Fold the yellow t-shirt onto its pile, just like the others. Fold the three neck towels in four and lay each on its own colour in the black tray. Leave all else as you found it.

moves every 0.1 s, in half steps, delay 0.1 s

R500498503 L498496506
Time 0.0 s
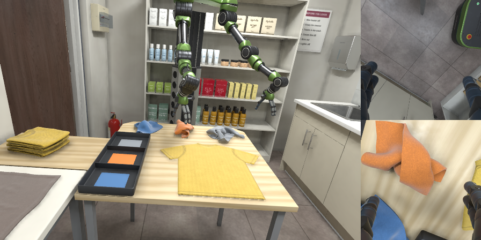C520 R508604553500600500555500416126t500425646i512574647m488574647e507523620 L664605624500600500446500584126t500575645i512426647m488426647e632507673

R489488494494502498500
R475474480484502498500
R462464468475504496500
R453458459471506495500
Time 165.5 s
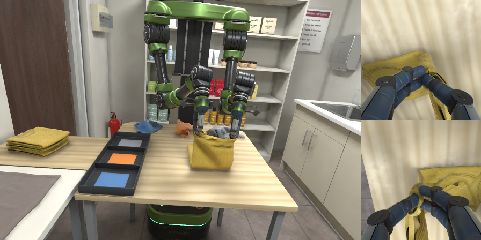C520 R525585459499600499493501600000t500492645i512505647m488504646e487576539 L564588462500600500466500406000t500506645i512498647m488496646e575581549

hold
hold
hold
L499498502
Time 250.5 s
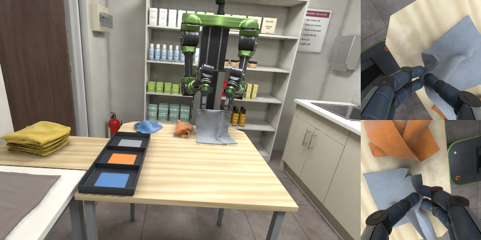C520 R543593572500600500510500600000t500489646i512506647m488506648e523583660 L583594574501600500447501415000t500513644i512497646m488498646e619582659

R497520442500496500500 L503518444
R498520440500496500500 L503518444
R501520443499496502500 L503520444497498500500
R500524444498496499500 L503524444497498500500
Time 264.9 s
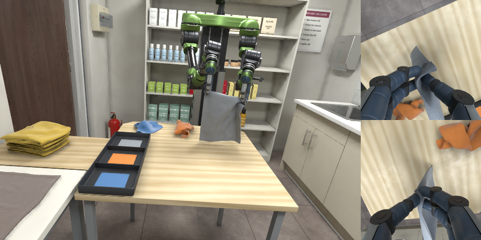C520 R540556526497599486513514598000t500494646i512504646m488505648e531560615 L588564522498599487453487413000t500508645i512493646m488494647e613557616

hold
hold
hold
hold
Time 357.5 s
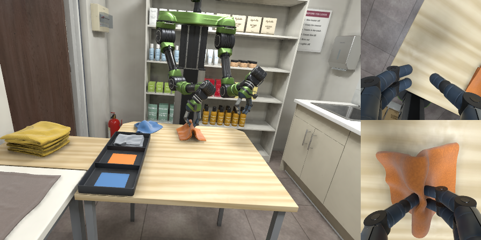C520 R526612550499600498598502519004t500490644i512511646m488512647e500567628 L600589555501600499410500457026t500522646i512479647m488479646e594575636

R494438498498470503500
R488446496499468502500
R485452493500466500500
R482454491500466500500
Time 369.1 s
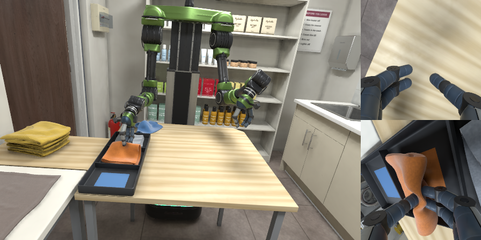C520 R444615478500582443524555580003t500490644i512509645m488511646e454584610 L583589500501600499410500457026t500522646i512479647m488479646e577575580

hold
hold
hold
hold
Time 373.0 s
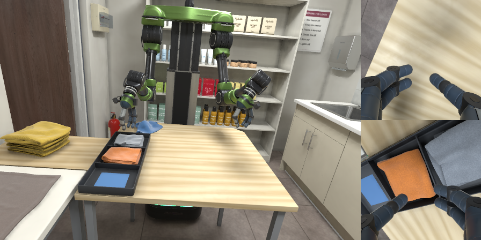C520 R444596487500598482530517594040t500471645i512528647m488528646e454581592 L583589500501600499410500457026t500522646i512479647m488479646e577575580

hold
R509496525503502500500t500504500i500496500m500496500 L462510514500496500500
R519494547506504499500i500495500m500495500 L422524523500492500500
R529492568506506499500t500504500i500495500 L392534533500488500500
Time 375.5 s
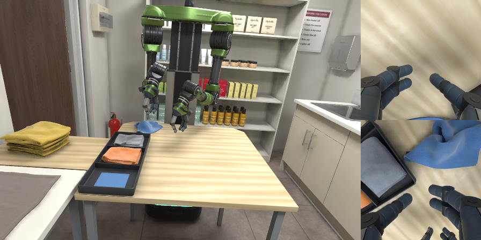C520 R465592535500600500546500589025t500478646i512520647m488520646e455585621 L506612524500600500426500433026t500522646i512479647m488479646e559584607

L502498501 B494497500
B483491500
B471484500
B461479500
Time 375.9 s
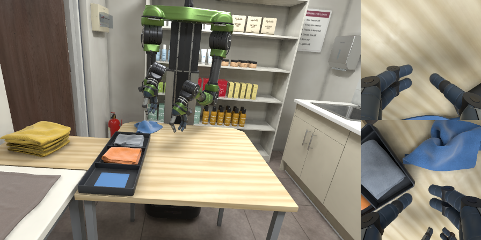C520 R463593539499600500546500589025t500478646i512520647m488520646e453585623 L505612527499600500426500433026t500522646i512479647m488479646e557584610

B453474501
B447471501
B444470500
B443470500
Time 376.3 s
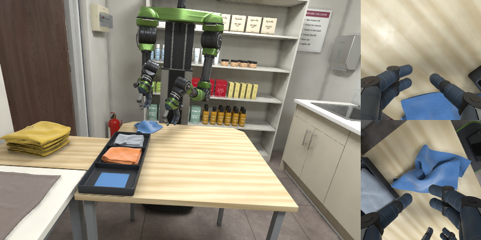C520 R451592561500600500546500589025t500478646i512520647m488520646e443585642 L493611549500600500426500433026t500522646i512479647m488479646e547584630

B446471501
B452473501
B459478500
B468483500
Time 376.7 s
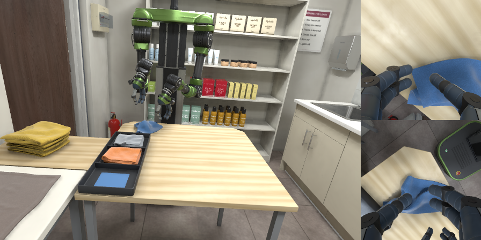C520 R439592582500600500546500589025t500478646i512520647m488520646e431585665 L481611571500600499426500433026t500522646i512479647m488479646e534584652

B480489500
B492495500
hold
hold
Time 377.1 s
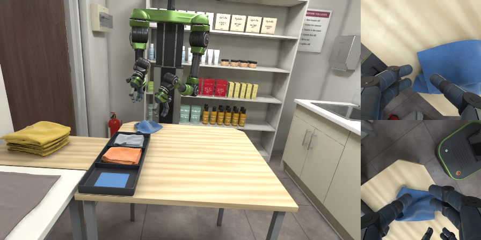C520 R435592590500600499546501589025t500478646i512520647m488520646e425585674 L477611578500600499426500433026t500522646i512479647m488479646e529584661

hold
hold
hold
hold
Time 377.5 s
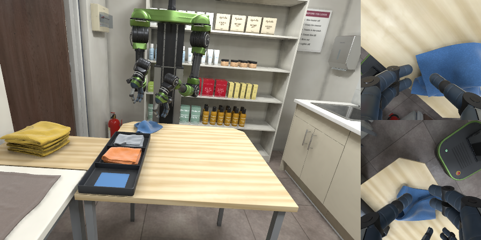C520 R436592589500600500546500589025t500478646i512520647m488520646e425585674 L477611577500600500426500433026t500522646i512479647m488479646e529584661

hold
hold
hold
hold
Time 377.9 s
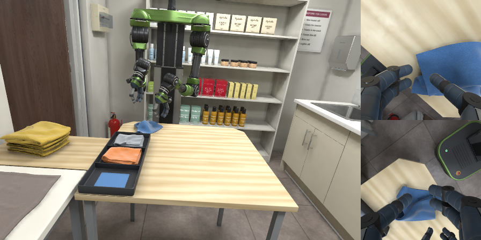C520 R436592589500600500546500589025t500478646i512520647m488520646e425585674 L477612577500600500426500433026t500522646i512479647m488479646e529584661

hold
L508538503500496500500
L514572501500494500500
L514590501
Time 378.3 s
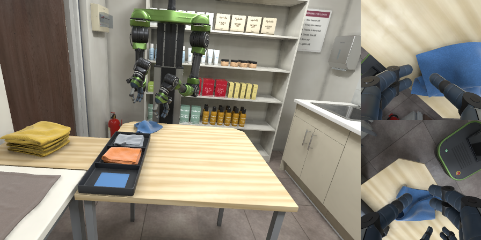C520 R435592589500600500546500589025t500478646i512520647m488520646e425585674 L477614577500600500427500432026t500522646i512479647m488479646e529584661

L510580503
L504560505
L502542504
hold
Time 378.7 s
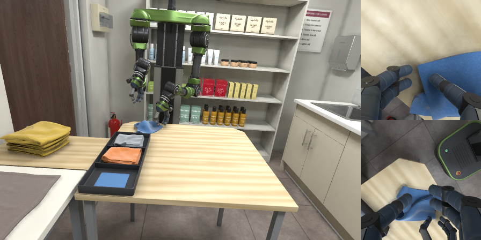C520 R436592589500600500546500589025t500478646i512520647m488520646e425585674 L479626577500600500428500431026t500522646i512479647m488479646e531584665

L500512503
L500504503
hold
hold
L499502502t500495500i500505500m500504500
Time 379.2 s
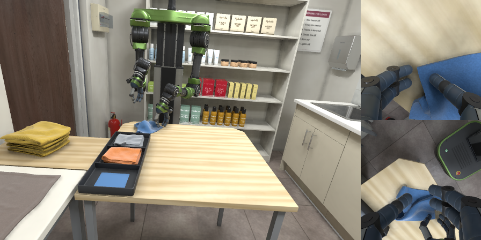C520 R436592589500600500546500589025t500478646i512520647m488520646e425585674 L479628577500600500428499431026t500522645i512479647m488479646e532584665

L497500498
L494500495t500495500i500505500m500505500
L494500495t500495500i500505500m500505500
L494500495t500495500i500505500m500505500
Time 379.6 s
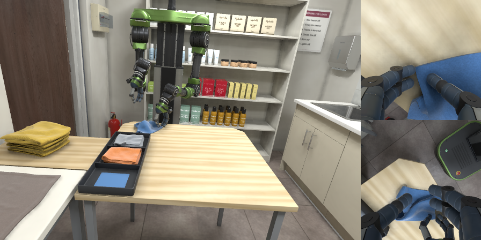C520 R435592589500600500546500589025t500478646i512520647m488520646e425585674 L478628577500600500428499431016t500517645i512484647m488483646e531584665

L494500495t500496500i500505500m500505500
Lt500495500i500505500m500505500
Lt500496500i500505500m500505500
L500500500t500496500i500505500m500505500
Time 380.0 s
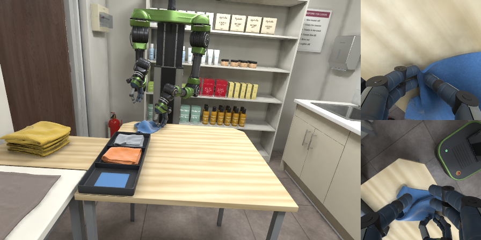C520 R435592589500600500546500589025t500478646i512520647m488520646e425585674 L477628576500600500428500431005t500511645i512489647m488489647e531584664

Lt500496500i500506500m500505500
Lt500495500i500506500m500505500
Lt500497500i500507499m500505500
Lt500500499i500508499m500506500
Lt500497499i500505498m500503499
L502500501t500489496i500509496m500507496
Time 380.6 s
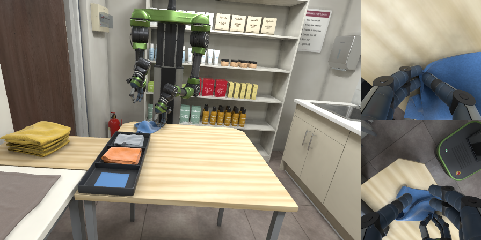C520 R436592589500600500546500589025t500478646i512520647m488520646e425585674 L477628576500600500428500431000t500511646i512494648m488495648e530584663

Lt500481491i500515492m500513493
Lt500473485i500522488m500520489
Lt500474485i500521488
L500498503
hold
Lt500477486
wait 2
R502500501 L507488498
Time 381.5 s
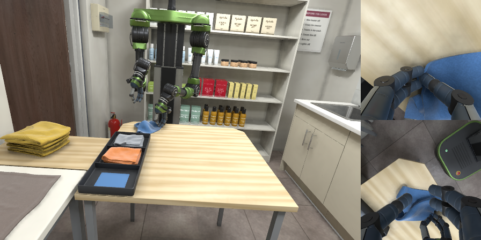C520 R436592589500600500546500589025t500478646i512520647m488520646e425585674 L477628576500600500428500431000t500506645i512496647m488496646e530584663

L512478494
R503502502 L516470492
R506504502 L519470492
R513510503 L531472486
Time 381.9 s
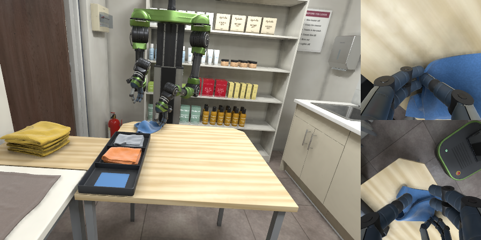C520 R436593589500600500546500589025t500478646i512520647m488520646e425585674 L478625575500600500428500431000t500506645i512496647m488496646e530584663

R520512503 L543474480
R525514504 L554476476
R529516505 L560476475
R530516503 L561474474
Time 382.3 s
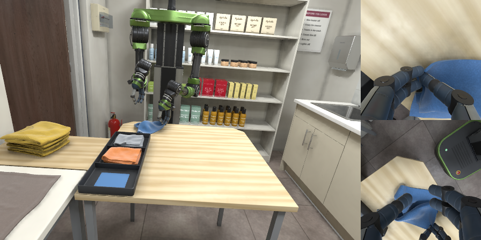C520 R438594589499600500546500589025t500478646i512520647m488520646e425585675 L484621572500600500428500431000t500506645i512496647m488496646e531584662

R532516502 L562476472
R539516502 L562484472
R546518503 L563492470
R553522503 L563500470
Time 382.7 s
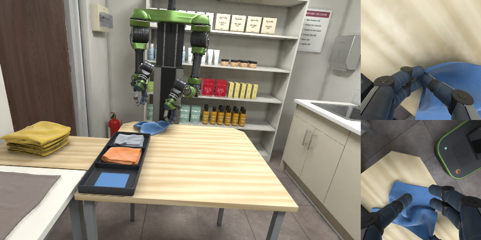C520 R443597589499600500546500589025t500478646i512520647m488520646e425585675 L493618568500600500428500431000t500506645i512496647m488496646e532584660

R555524504 L565502472500500497500
R555524507 L564502473
R554524509498498499500 L562502475
R554524509 L564502476
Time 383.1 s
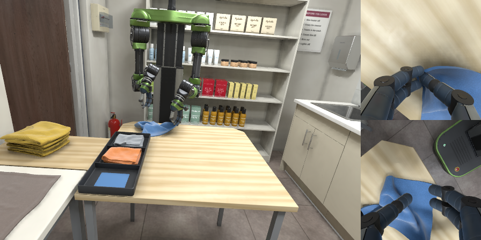C520 R451601589499600500546500589025t500478646i512520647m488520646e425585674 L503618563500600500428500431000t500506645i512496647m488496646e533583657

R554524506 L567502476
R553524503 L566502477
R550522501 L561504479
R536516502 L545504484
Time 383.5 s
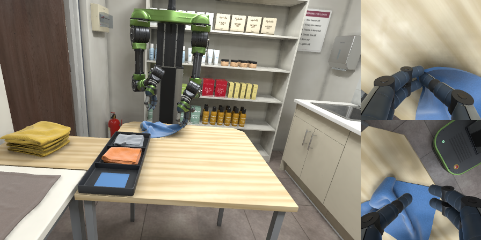C520 R459604590499600499545501589025t500478646i512520647m488520646e426585673 L513618559501600500428500431000t500506645i512496647m488496646e534583655

R520508503 L526502492
hold
hold
hold
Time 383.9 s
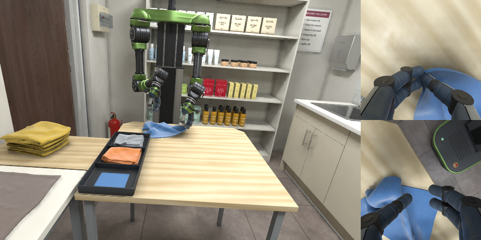C520 R464607590500600499545501589025t500478646i512520647m488520646e427585672 L519619557501600500428500431000t500506645i512496647m488496646e535583653

hold
hold
R517506501 L501500488
R533512500500502500500 L506500476
R546516500500504500500 L508500463500502500500
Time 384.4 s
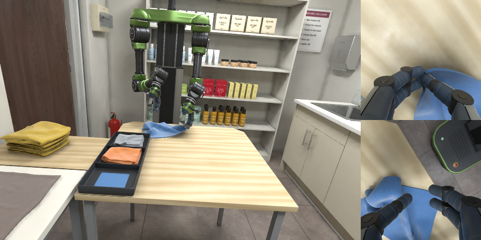C520 R465607590500600499545501589025t500478646i512520647m488520646e427585671 L519619557501600500428500431000t500506645i512496647m488496646e535582653

R550520501 L511500460
R552520502501504498500 L513498457499504502500
R553520500500504500500 L512498459
R553520500500506500500 L510498457499504502500
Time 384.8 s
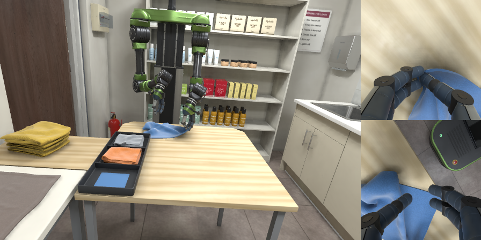C520 R472610590500600500547500588025t500478646i512520647m488520646e429585669 L521620551501600500427501431000t500506645i512496647m488496646e535581647

R552520502 L509500459
R539514502 L506500469
hold
L502498494
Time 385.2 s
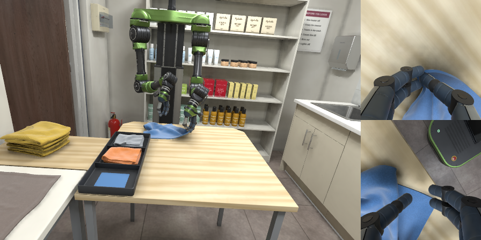C520 R480613590499600500549501587025t500478646i512520647m488520646e433584665 L522620544500600500426500433000t500506645i512496647m488496646e536579641

hold
hold
hold
R522510497500514500500 L500498503498500506500
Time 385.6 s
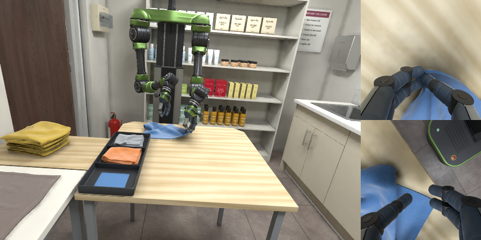C520 R481613590500600500549500587025t500478646i512520647m488520646e433584665 L523620543500600500426500433000t500506645i512496647m488496646e536579640

R546522493500526500500 L500496503496500512500
R569532490500536500500 L500496503494500518500
R577538489500538500500 L502498501493500520500
R580538488498540499500 L502498504493500520500
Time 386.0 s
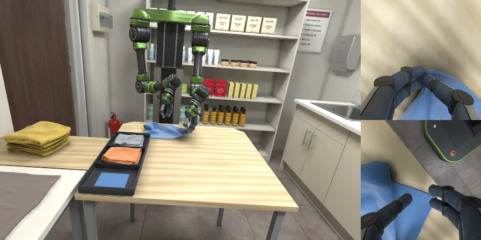C520 R486616589500600500558500582025t500478646i512520647m488520646e437583662 L523619543495600498426495433000t500506645i512496647m488496646e537579641

R574538489498538499500 L502498504493500520500
R555538492498528499500
R532540494
R513536500501508498500
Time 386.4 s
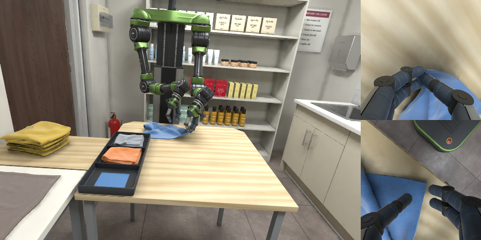C520 R498622587500600499573501568025t500478646i512520647m488520646e446581655 L523619543485599494427485433000t500506645i512497647m488496646e538580644

R502530501
R498520503
R498512503500500500500
R499504502
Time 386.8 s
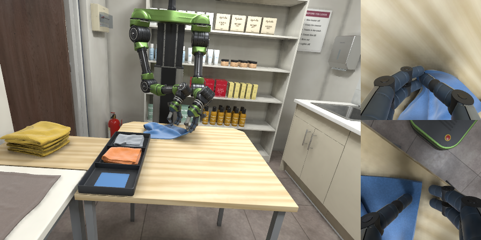C520 R500627587500600500575500566025t500478646i512520647m488520646e448580654 L523619543484599494427484433000t500506645i512497647m488496646e538580644

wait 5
L497498500
hold
hold
R496500499t500505500i500495500m500495500
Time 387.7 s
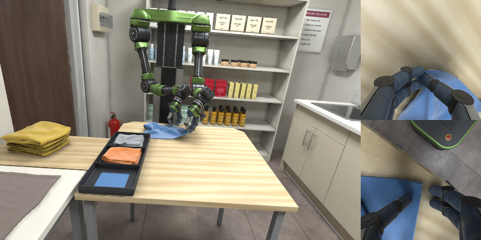C520 R500628587500600500575501566025t500478645i512520647m488520646e448580654 L522619543484599494427484433000t500506645i512497647m488496646e538580644

R494500498
R491502495t500505500i500495500m500495500
R491502495t500505500i500495500m500495500
R489502494t500505500i500495500m500495500
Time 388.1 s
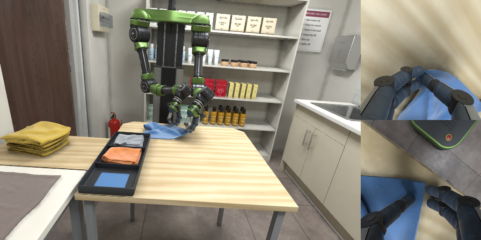C520 R499628586500600500575500566015t500483645i512515647m488515647e447580654 L522619543484599494427484433000t500506645i512497647m488496646e538580644

R491502495t500504500i500495500m500495500
R491502498t500504500i500495500m500495500
Rt500504501i500495500m500495500
Ri500494500m500494500
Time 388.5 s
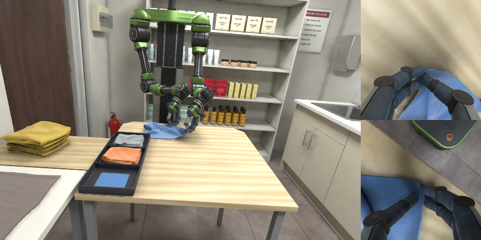C520 R498628585500600500575500566005t500489645i512510647m488512647e447580654 L522619543484599494427484433000t500506645i512497647m488496646e538580644

Rt500505500i500494500m500493499
Rt500501499i500494499m500491498
Rt500500499i500493499m500495498
Rt500507498i500495498m500492497
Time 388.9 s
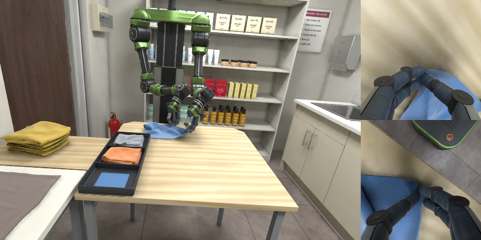C520 R498628585500600500575500566001t500490646i512506647m488510648e447580654 L522619543484599494427484433000t500506645i512497647m488496646e538580644

Rt500515494i500490495m500487494
R498502503t500523488i500485491m500481490
Rt500524486i500482490m500479489
R498498503m500483491
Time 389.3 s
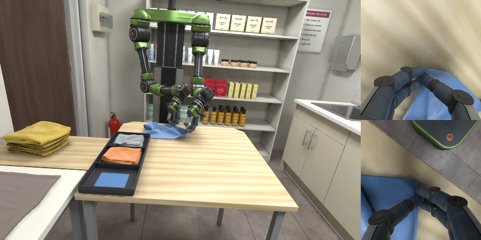C520 R498628585500600500575500566000t500496644i512502646m488503645e447580654 L522619543484599494427484433000t500506645i512497647m488496646e538580644

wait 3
R499490502
R500480503
R502470501
R502466501t500518489
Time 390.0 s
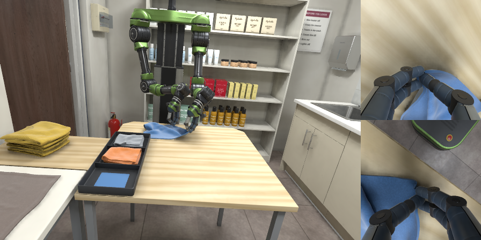C520 R497627585500600500575500566000t500498643i512501645m488501644e447580654 L522619543484599494427484433000t500506645i512497647m488496646e538580644

R499474502
hold
hold
hold
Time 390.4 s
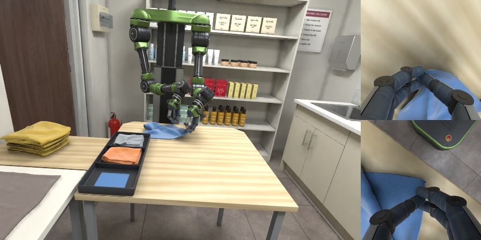C520 R498623585500600500575500566000t500498642i512501645m488501644e447580654 L522619543484599494427484433000t500506645i512497647m488496646e538580644

hold
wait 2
R502498501i500485491 L495480506
R503496502500502500500t500511493i500491494m500491495 L493462510
R506494502t500495500i500506499m500506500 L493446510
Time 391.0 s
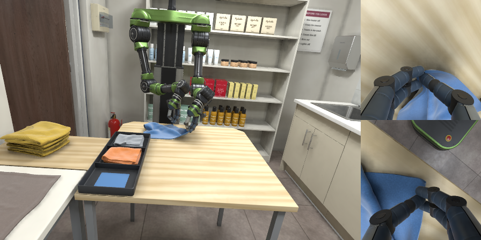C520 R498622585500600500575500566000t500498643i512500645m488501645e447580654 L522618543484599494427484433000t500506645i512497647m488496646e538580644

R505494504500504500500t500482502i500514500m500515501 L493440510
R505496504t500480503i500519502m500516502 L495438509
R505496504500504500500t500483503i500517502m500517502 L494438511
R505496504 L494436511
